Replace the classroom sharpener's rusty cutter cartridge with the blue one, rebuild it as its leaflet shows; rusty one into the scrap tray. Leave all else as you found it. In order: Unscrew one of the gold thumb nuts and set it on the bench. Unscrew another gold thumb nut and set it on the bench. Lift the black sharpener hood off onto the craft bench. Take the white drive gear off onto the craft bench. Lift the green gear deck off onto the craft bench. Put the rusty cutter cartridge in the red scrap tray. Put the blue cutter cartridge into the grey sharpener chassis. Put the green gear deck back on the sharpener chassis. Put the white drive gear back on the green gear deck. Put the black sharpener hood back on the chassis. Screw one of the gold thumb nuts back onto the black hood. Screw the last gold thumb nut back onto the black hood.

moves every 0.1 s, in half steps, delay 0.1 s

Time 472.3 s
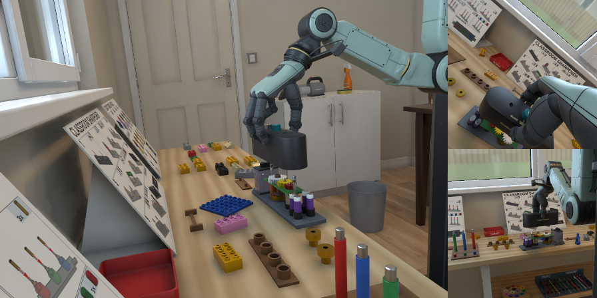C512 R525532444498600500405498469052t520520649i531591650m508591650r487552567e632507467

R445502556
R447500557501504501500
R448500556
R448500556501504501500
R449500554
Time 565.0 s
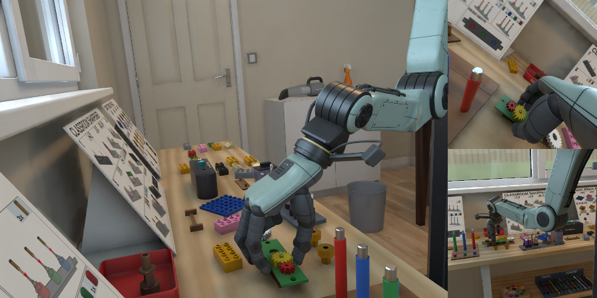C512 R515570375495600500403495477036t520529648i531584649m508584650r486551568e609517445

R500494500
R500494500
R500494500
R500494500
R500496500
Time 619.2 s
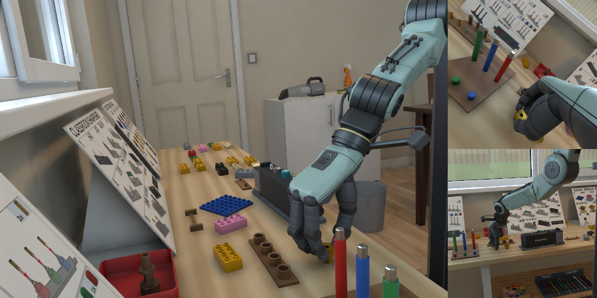C512 R536569381498600500408498462017t519536648i531572650m508573649r486549571e618475452

R500474500r500501497
R500466506500494500500
R497458514500488500500t503528490i498484494m499487494r500502499
R495450527500482500500t504531488i497483493m499486493
R495442538500476500500t504535486i497481492m499484492
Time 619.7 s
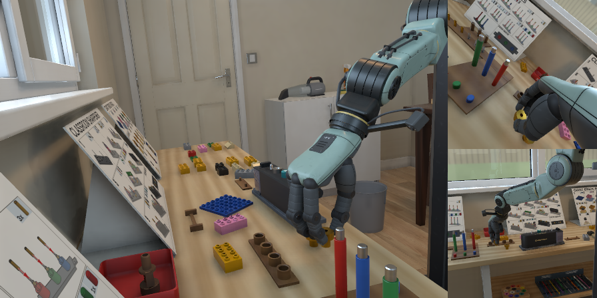C512 R535561383498600500409498458017t519537648i531572650m508573649r486551568e621476455

R495442544500472500500i497481493
R495446547500470500500m500485493
R496458548500468500500i496482493
R495474549501466499500
R492484552501464499500
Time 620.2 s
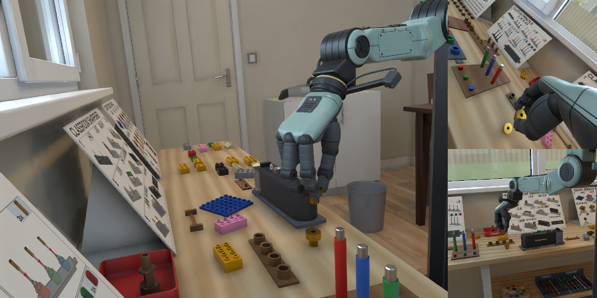C512 R535547394497600499424497435016t519537648i533571650m507573649r486552568e627477464

R492486552501464499500
R492484552501464499500
R493482551500464500500
R493486551500466500500
R491494548501466499500
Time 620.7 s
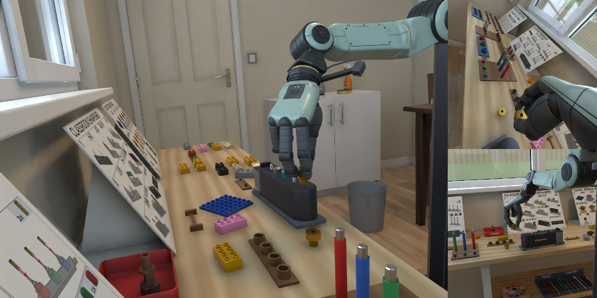C512 R533542409497600498450497413016t520537648i532571650m508573649r486552568e626477465

R489498546501464499500
R489500546501464499500
R491500548501464499500
R491500548501464499500
R491500548501464499500
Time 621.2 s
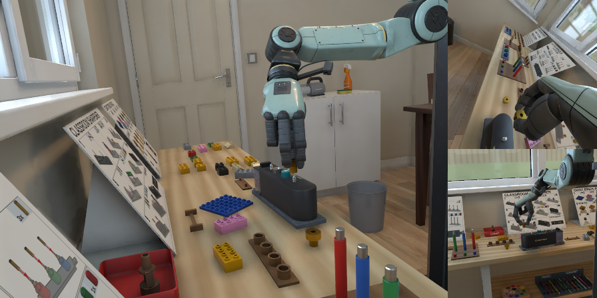C512 R531541422498600497482497402016t520537648i532571650m508573649r486552568e618476465

R489500546503464497500
R491500545503466497500
R491500545501466499500
R491500548501464499500
R491498548501464499500
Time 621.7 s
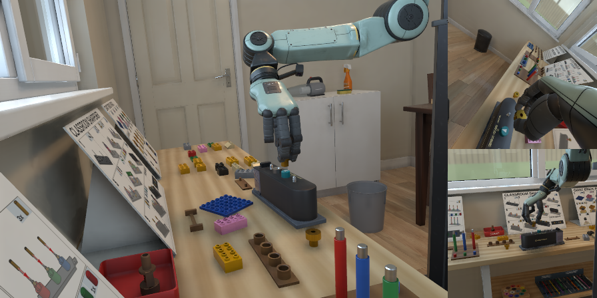C512 R529541435499600496516497401016t520537648i532571650m508573649r486552568e605473467

R489500546503466500500
R491500545503464500500
R491500545503464497500
R491500545503464497500
R491502545503466500500
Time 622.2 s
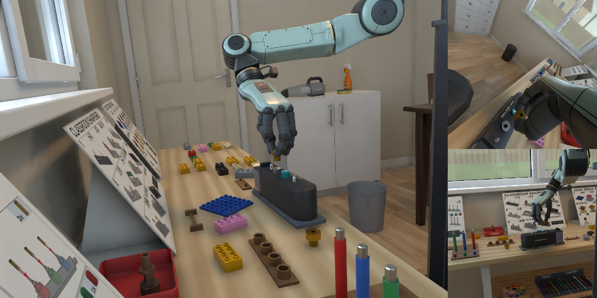C512 R527541448500600496549497413016t520537648i532571650m508573649r486552568e592468469

R491508542503470500500i495481492
R492510535501474499500
R492508527501480499500
R495504515503488500500
R498500507
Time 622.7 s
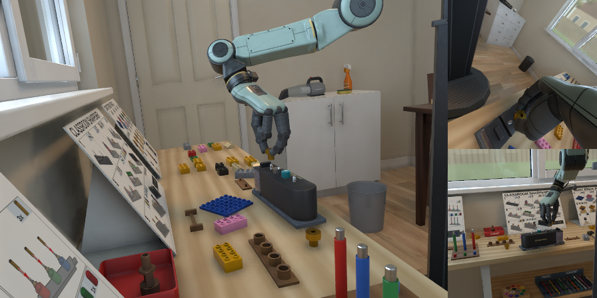C512 R525543458501600497570497429016t519537648i531571650m507573649r486552568e582463472

hold
R501500499500500500500
hold
hold
hold
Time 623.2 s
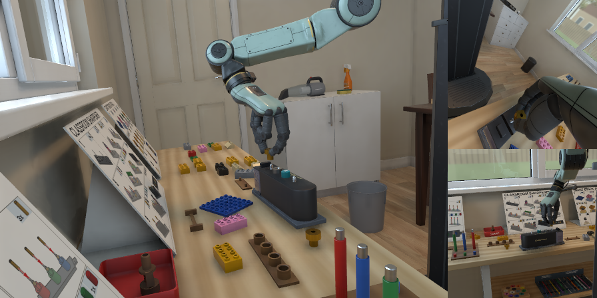C512 R525543459501600498572497430016t519537648i531571650m507573649r486552568e582463472

R500504503
R500508503
R500510503
R500510500
R500508500
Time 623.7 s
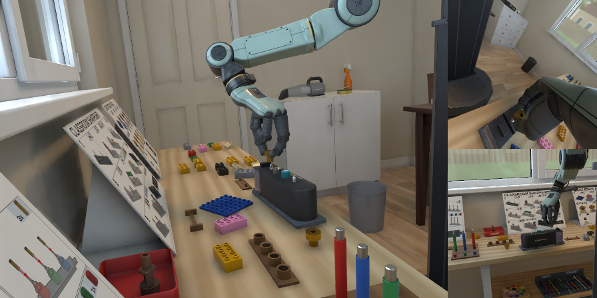C512 R525545460501600498572497430016t519537648i531571650m507573649r486552568e581462472

R500506500
R500506500
R500506500
R499506501
R499506501
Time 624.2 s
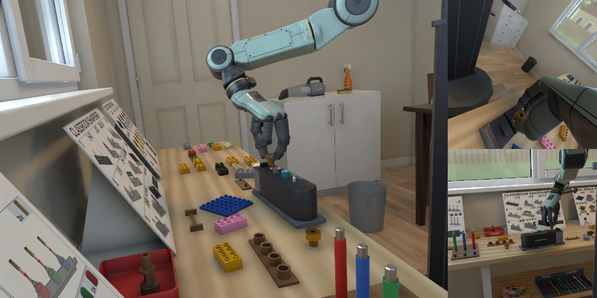C512 R525546460501600498572497430016t519537648i531571650m507573649r486552568e580462472

R497506500
R500506500
hold
R499500501
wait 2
R499502501
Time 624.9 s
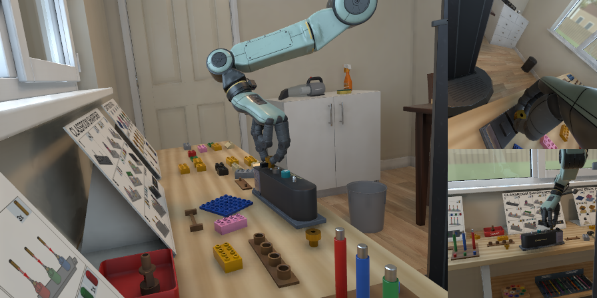C512 R525548459502600498572497430016t519537648i531572650m507573649r486552568e580462472

R499504501
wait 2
R499504501500512500500
R499504501500526500500
R499504501501542501500
R499504501501554501500
R499504501499558501500
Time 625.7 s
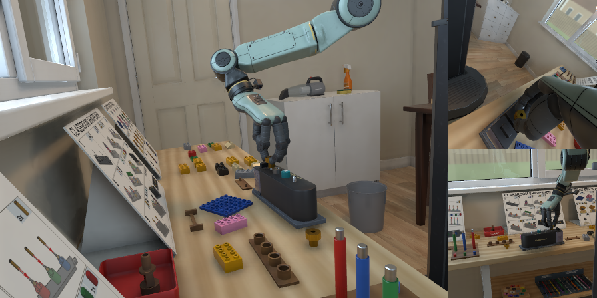C512 R525548459501600498558497418016t519537648i531572650m507573649r486552568e584464473

R499504501499558501500
R499504501501558501500
R499504501501560501500
R499504501499560501500
R499504501499558501500
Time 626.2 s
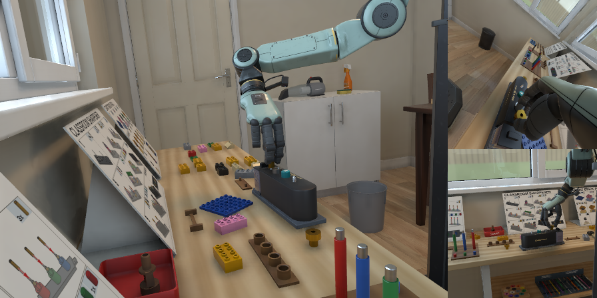C512 R525548459500600498506498400016t519537648i531572650m507573649r486552568e600471474

R499504501501558501500
R499504501501560501500
R499504501501560501500
R497504503501558501500
R497504503501558501500
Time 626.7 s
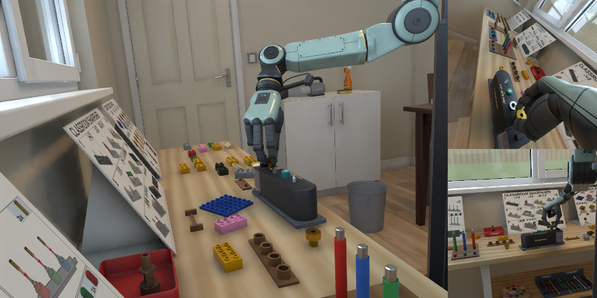C512 R525548459499600498453498412016t519537648i531572650m507573649r486552568e618476471

R497504503501558501500
R497504503501558501500
R497504503501558501500
R499504501501556501500
R499504501501552501500
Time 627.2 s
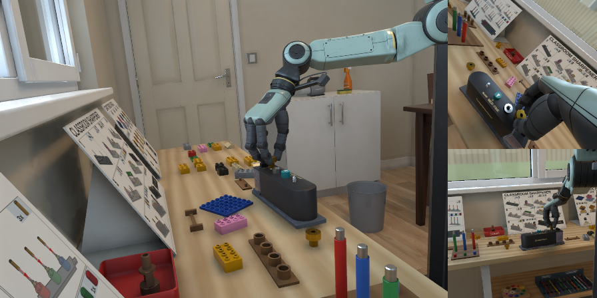C512 R524548459498600499414498449016t520537648i531572650m507573649r486552568e632477468

R497504503501548501500i496480492m500486494
R497504503501544501500
R499504501500544500500
R497504503500544500500
R497504503501544501500
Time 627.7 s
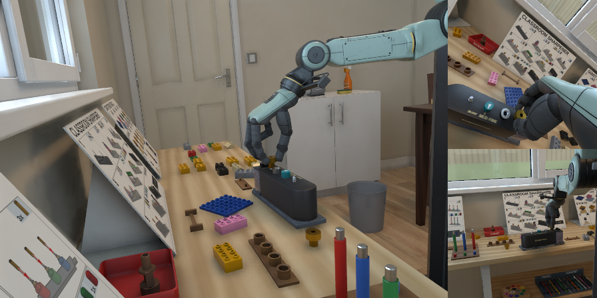C512 R524548459498600500400498491016t520537648i531571650m508573649r486552568e639477468

R499504501501544501500
R499504501500544500500
R497504503500546500500
R499504504501550499500
R500504503501554499500
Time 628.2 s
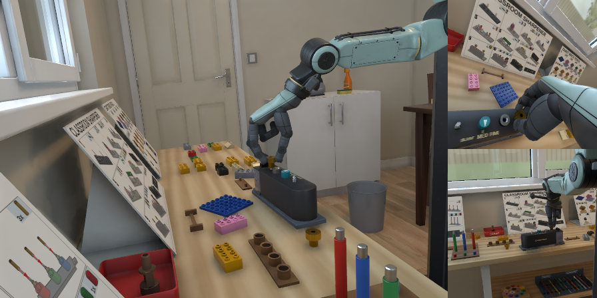C512 R524548459497600501406497533016t520537648i531571650m508572649r486552568e638477468

R499504501501556499500
R497504503501558499500
R499504504500558500500
R500504503500558500500
R499504501500558497500
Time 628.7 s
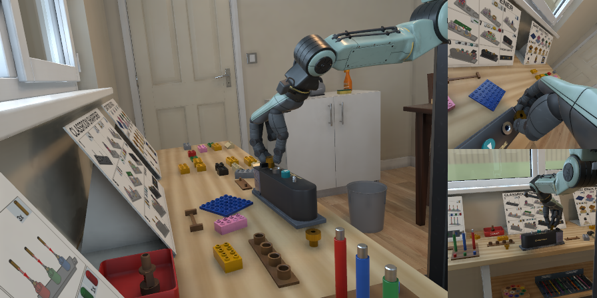C512 R523548459498600502435497576016t519536648i531571650m508572649r486552568e628477466

R499504501500558497500
R500504503500560497500
R500504503501560499500
R500504503501558499500
R500504503500558497500
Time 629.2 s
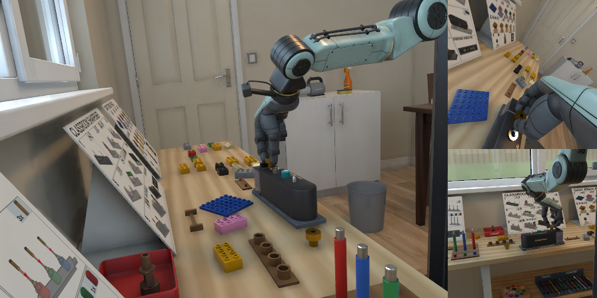C512 R524548460499600502485497599016t518536648i531571650m508573649r486552568e612474459

R500504503500560497500
R500504503499560499500
R500504503499558499500
R500504503500558497500
R500504503500550497500
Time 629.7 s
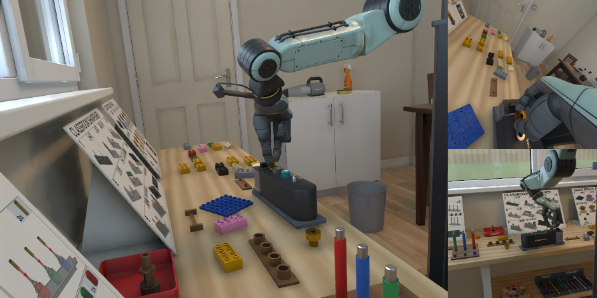C512 R524548460501600502539498592016t518537648i531571650m508573649r486552568e595469455

R500504503499540499500
R501504501500524500500
R501504501500510500500t508535486
hold
hold
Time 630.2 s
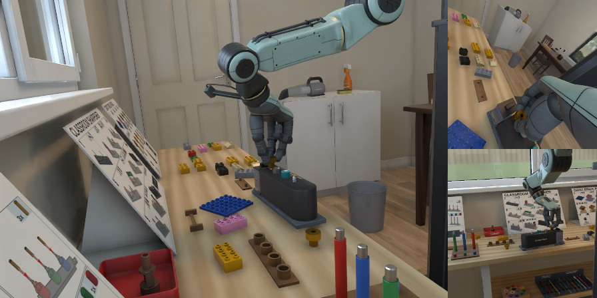C512 R524548460502600502564498576016t518537648i531571650m508573649r486552568e586465455

Rt505525491i497487495m499489496
Rt501508498i499496499m500497499
Rt499500500i501500500m500501500
Rt500499500i500501500
Rm500501500
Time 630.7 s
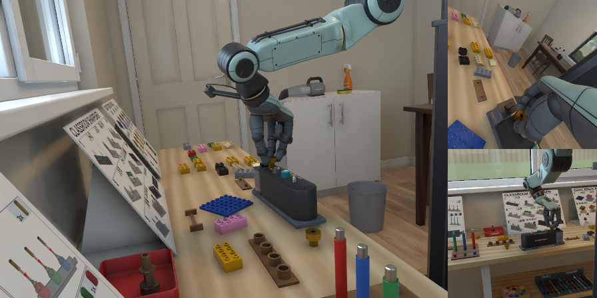C512 R524548460502600501565498576019t518535648i531572650m508574649r486552568e586465455

Ri499501500m500501500
Rt500498500i500503500m500503500
R500502500t501494500i500510500m501508500r500498504
Rt502491500i500512500m501510500r500497507
Rt501495500i500508500m500506500r500497508
